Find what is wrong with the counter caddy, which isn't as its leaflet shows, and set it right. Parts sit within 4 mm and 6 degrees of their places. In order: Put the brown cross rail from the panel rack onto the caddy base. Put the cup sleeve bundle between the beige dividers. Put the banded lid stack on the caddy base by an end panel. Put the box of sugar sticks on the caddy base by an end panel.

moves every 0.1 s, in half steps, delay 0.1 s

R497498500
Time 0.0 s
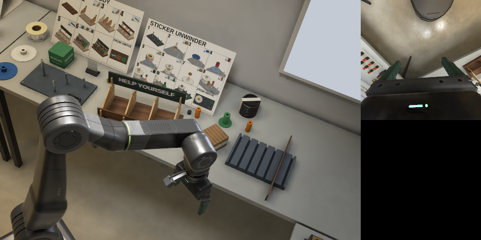C549 R541793430500600500439500579110e458695414

B503500500
B510501500
B521502500
R502502503 B531503500
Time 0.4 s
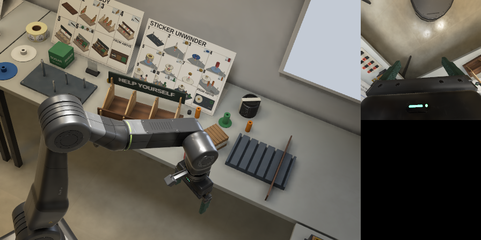C549 R542792431500600500439500579110e459695415

B540503500
B548504499
B555505499
B560505499
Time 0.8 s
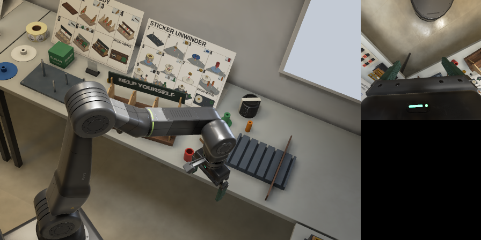C549 R557793444500600500439500579110e472695427

B563505500
B565505500
B566506499
B565506499
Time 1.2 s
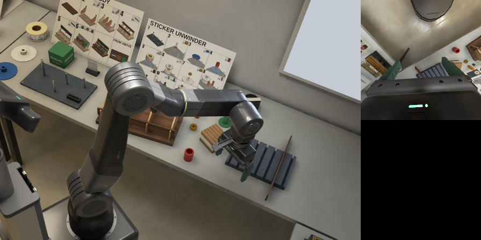C549 R578793463500600500439500579110e492695445

B562505500
B557505500
B552504499
B544504499
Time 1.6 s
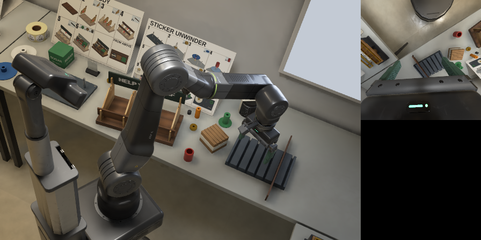C549 R598793482500600500439500579110e513695464

B536503500
B527502500
B517501500
hold
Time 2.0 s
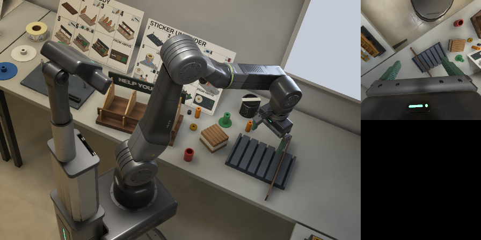C549 R608793491500600500439500579110e525695475

hold
hold
hold
hold
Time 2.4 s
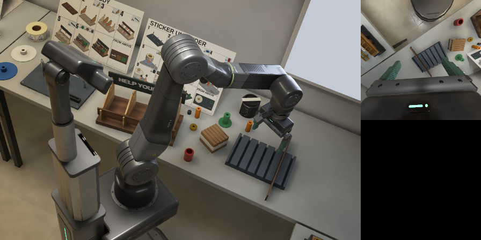C549 R609793491500600500439500579110e526695476

R511512512500498500500
R528528524500496500500
R545544539500488500500
R553552547500482500486
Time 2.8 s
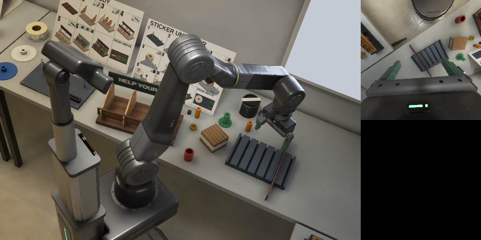C549 R613797495500600500437500578110e530697478

R556556551500480500500
R556554551500478500460
R556554551502476499460
R557556552500476497460
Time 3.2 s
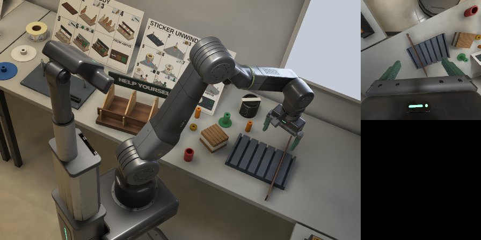C549 R626809507499600499425500566105e546704487

R556556551500478497460
R556554551502478499468
R555550549502478499500
R551548547500480500500
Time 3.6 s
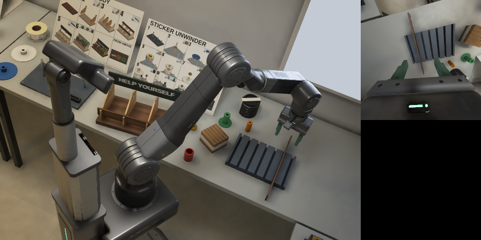C549 R639822518500600500414500552070e560715496

R538538537500484500500
R526526525502490499500
R513512510500494497500
hold
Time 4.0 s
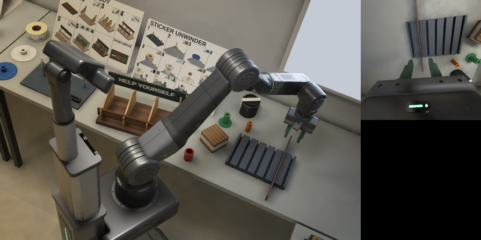C549 R647830525499600500410500543040e569726502

R497498500
hold
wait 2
R497496500
R496496498
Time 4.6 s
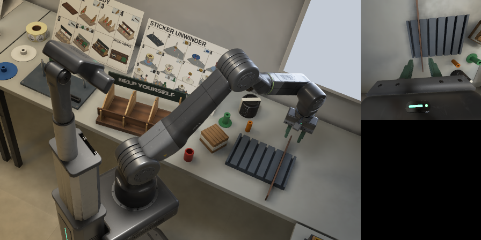C549 R647830525500600499409500542040e569726503

hold
R497498500
hold
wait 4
R494522492
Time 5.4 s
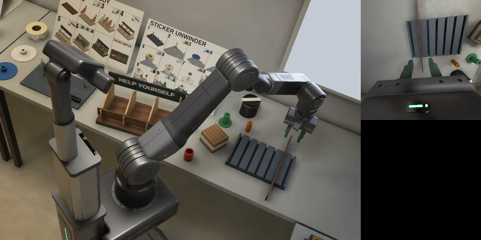C549 R647830525500600499409500542040e569726503

R492548483
R489572476
R485586471503500500496
R488586474
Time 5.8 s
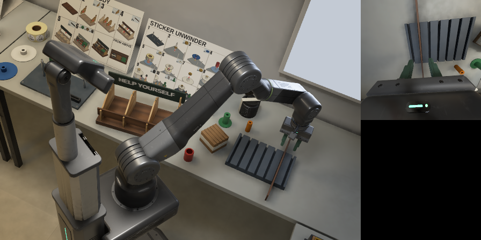C549 R645842521500600500409500542040e572728503

R491576482500500500487
R494568492
R495564496499500498482
R499554498
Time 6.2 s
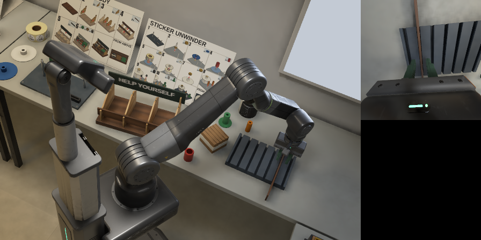C549 R644857518499600500409499542027e578736504

R499540498
R497520500
R498504501
hold
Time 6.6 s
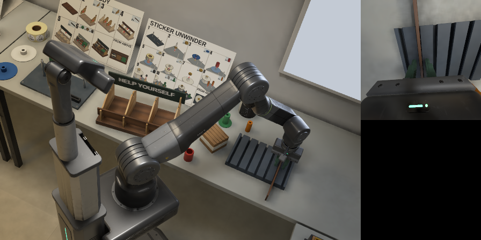C549 R644867518500600500409500542022e581741505

hold
R497498500500500500478
hold
hold
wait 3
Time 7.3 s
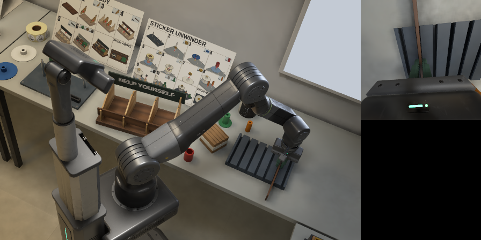C549 R644867518500600500409500542008e581741506

hold
hold
R499470498
R497440500
R491412502502502499500
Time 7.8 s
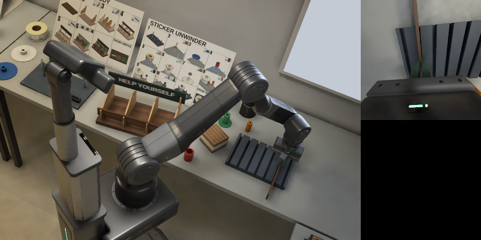C549 R644862518500600500409500542005e580739505

R479402506500504500500
R456406511500510500500
R433420518500516500500
R415440524500522500500
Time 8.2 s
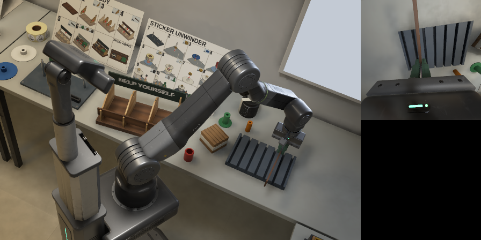C549 R637843520501600500412500547005e570726502

R405458527500528503500
R399470529500530503500
R396478531500530500500
R394482532500530500500
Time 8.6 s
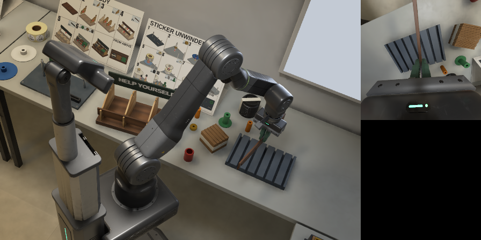C549 R616834526500600500424500565005e554714502

R395484530501530502500
R395486530501528502500
R396486531501528502500
R396488531500530500500
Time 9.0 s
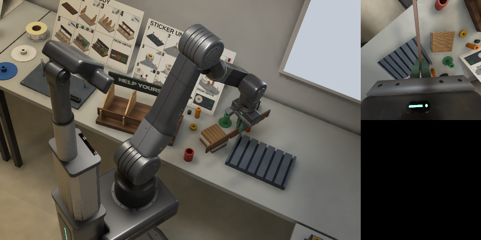C549 R593831533501600500440500580005e539706502

R396488531500530500500
R396488531501528502500
R396488531501528502500
R396488531501530502500
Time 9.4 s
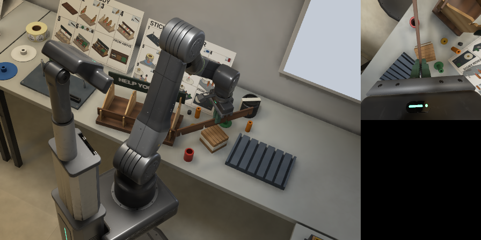C549 R570829540501600500460500592005e525701501

R395488534501530502500
R397488536501528502500
R398488537501528502500
R399488539501528502500
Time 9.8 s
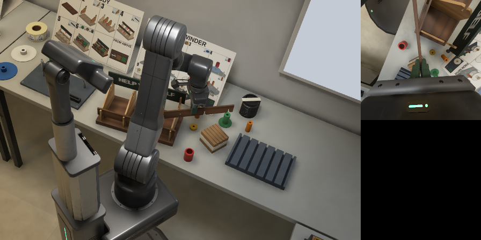C549 R547826548501600500481500598005e513698499

R400488540501528502500
R401490545500528503500
R402490549500528503500
R404492552501526502500
